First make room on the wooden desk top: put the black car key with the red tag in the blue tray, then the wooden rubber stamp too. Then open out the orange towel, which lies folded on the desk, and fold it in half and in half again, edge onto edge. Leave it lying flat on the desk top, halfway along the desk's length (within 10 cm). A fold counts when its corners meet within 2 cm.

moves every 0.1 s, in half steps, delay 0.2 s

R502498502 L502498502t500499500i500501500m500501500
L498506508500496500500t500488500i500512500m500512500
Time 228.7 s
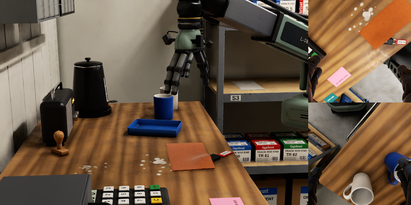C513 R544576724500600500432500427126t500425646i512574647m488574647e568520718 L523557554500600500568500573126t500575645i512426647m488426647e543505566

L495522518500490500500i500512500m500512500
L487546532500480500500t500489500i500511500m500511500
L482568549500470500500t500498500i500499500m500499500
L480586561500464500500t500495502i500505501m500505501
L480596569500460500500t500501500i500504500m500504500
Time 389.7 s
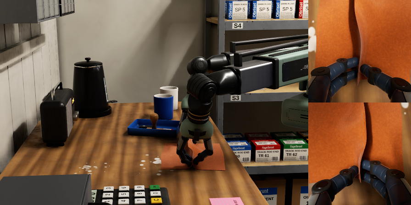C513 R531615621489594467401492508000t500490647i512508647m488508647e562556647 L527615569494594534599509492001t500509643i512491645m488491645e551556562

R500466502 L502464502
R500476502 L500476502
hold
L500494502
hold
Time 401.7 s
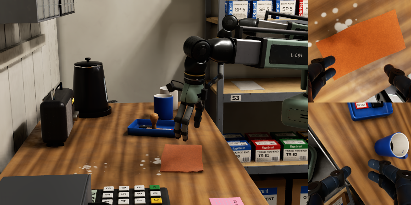C513 R551582701460591491416467544028t500477646i512522647m488522647e600531702 L525596582494599514549491587084t500551646i512451647m488450647e553538582

L485492534486456490500
L487492534486458492500
L489494528490466494500
L493496520492474496500
L494496512
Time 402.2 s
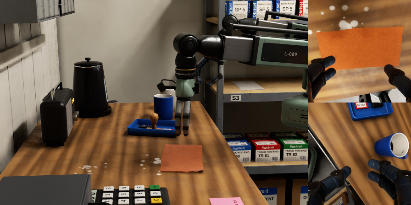C513 R551582701460591491416467544028t500477646i512522647m488522647e600531702 L522595589499600502518498598084t500551646i512451647m488450647e547537593

L498498506
L500498504500498500500
hold
hold
hold
hold
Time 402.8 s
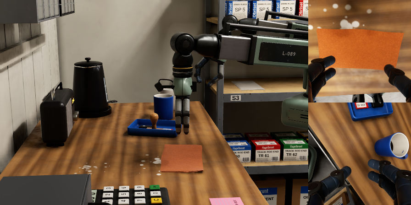C513 R551582701460591491416467544028t500477646i512522647m488522647e600531702 L521595590500600500509500600084t500551646i512451647m488450647e545536597

hold
L502498500
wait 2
L500512500
L498530500
L498556500
L496574502
L496582502
L496580502
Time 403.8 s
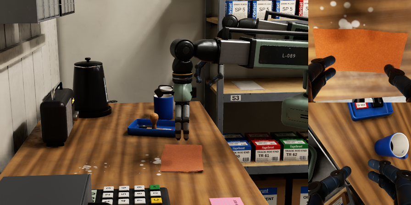C513 R551582701460591491416467544028t500477646i512522647m488522647e600531702 L521601590500600500509500600084t500551646i512451647m488450647e545540596

L498566502
L500550502
hold
L500510502
hold
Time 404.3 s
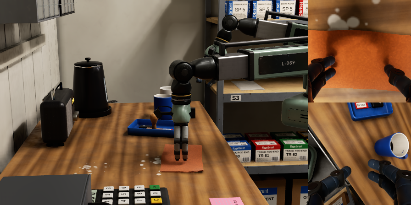C513 R551582701460591491416467544028t500477646i512522647m488522647e600531702 L520616590500600500509500600084t500551646i512451647m488450647e544553596

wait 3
L502500500
hold
L502502500
L500502502
L500502502
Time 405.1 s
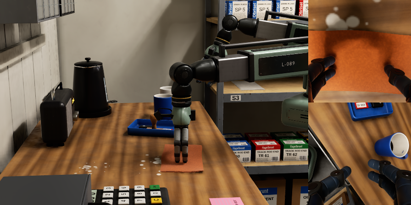C513 R551582701460591491416467544028t500477646i512522647m488522647e600531702 L520617590500600500509500600084t500551646i512451647m488450647e544554596

Li500499500
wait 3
Lt500494500i500505500m500505500
Lt500488500i500512500m500511500
Lm500512500
Lt500492500i500512500m500512500
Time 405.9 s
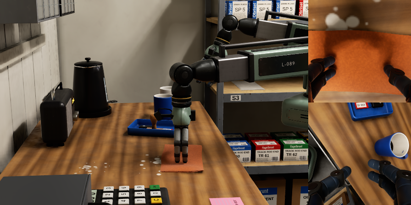C513 R551582701460591491416467544028t500477646i512522647m488522647e600531702 L520617590500600499509501600080t500549646i512451647m488452647e544554597

Lt500495500i500512500m500512500
Lt500490500i500510500m500505500
Lt500496500i500505500m500505500
Lt500495500i500505500m500504500
Lt500498499i500502500m500503499
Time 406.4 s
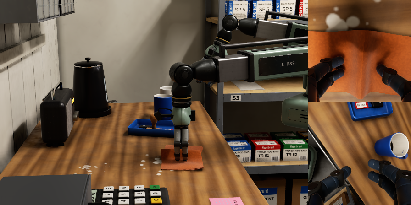C513 R551582701460591491416467544028t500477646i512522647m488522647e600531702 L520617590500600499509501600053t500536646i512466647m488466647e544554596

Lt500494499i500505500m500505499
Lt500494499i500505499m500505499
Lt500495499
Lt500495500i500505500m500504500
Lt500498500i500503500
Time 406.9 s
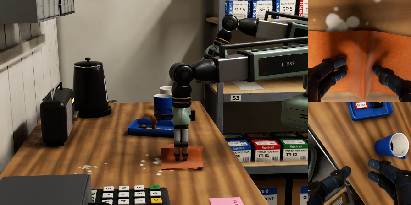C513 R551582701460591491416467544028t500477646i512522647m488522647e600531702 L520617590500600499509501600042t500530645i512470646m488471646e544554596

hold
Li500502500
hold
Li500501500
hold
Lt500501500
hold
Lm500500501
Li500500501
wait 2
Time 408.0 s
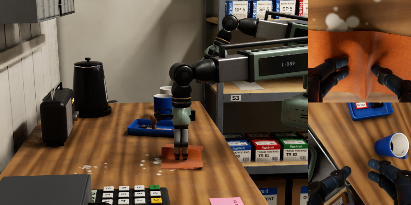C513 R551582701460591491416467544028t500477646i512522647m488522647e600531702 L520617590500600500509500600038t500528645i512473646m488474646e544554596

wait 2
L500502504t500497500i500503500m500502500
L502502506t500493499i500505499m500505499
L502502510t500491498i500507498m500506498
L502500510t500492498i500507499m500507498
L500500510t500494499i500506499
L500498510m500504500
L500496508t500497500i500504500m500504500
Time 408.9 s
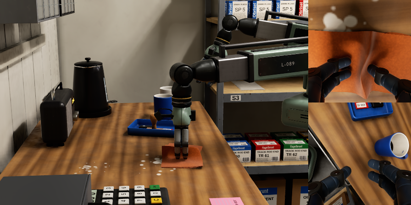C513 R551582701460591491416467544028t500477646i512522647m488522647e600531702 L520617591500600500509500600024t500520643i512479645m488479645e545554597

L502492504t500497500i500504500m500504500
Lt500497500i500504500
Lt500496500i500504500m500503500
Lm500503500
Lt500496499i500503499m500504499
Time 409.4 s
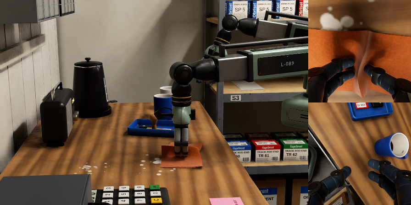C513 R551582701460591491416467544028t500477646i512522647m488522647e600531702 L520617592500600500509500600014t500515643i512484645m488485645e545554598

Li500503499m500504499
L500498502t500497499
Li500503500
Lt500498500m500502500
hold
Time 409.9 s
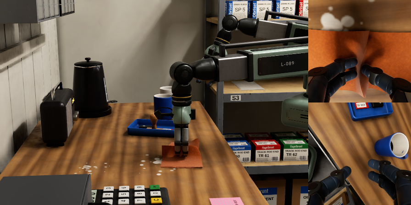C513 R551582701460591491416467544028t500477646i512522647m488522647e600531702 L520617592500600500509500600005t500511643i512489644m488489644e545554598

Lt500498500m500502500
Lt500498500i500502500m500503500
Lt500498500
Lt500498500i500502500
Lt500497499i500503499m500503499
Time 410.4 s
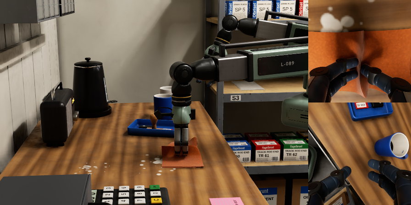C513 R551582701460591491416467544028t500477646i512522647m488522647e600531702 L520617592500600500509500600001t500509643i512491644m488491645e545554598

Li500503500
Lt500497499
hold
Lm500503499
Lt500501500i500498500m500499501
Lt500518504i500482503m500482504
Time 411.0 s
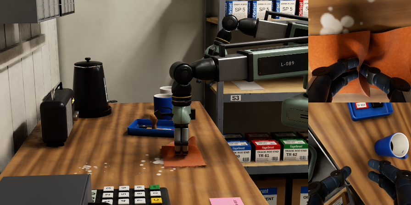C513 R551582701460591491416467544028t500477646i512522647m488522647e600531702 L520617592500600500509500600000t500508643i512492645m488492645e545554598

Lt500532504i500469503m500464503
Lt500535502i500465501m500460500
Lt500529499i500471499m500472499
Li500475497m500484498
Li500486498m500494499
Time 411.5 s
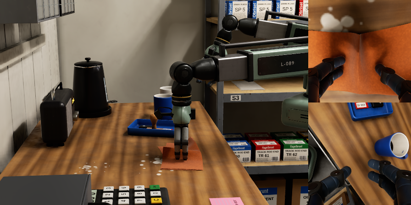C513 R551582701460591491416467544028t500477646i512522647m488522647e600531702 L520616592500600500509500600063t500540647i512463648m488458648e545554598

Li500496499
Li500502501
Li500503501
hold
hold
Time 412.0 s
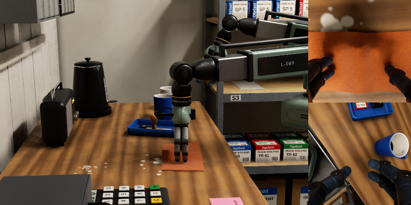C513 R551582701460591491416467544028t500477646i512522647m488522647e600531702 L520617592500600500509500600087t500552646i512447646m488449646e545554598

hold
L500502500
L500504500
L500504496
L500502494
L500502492
L500502492
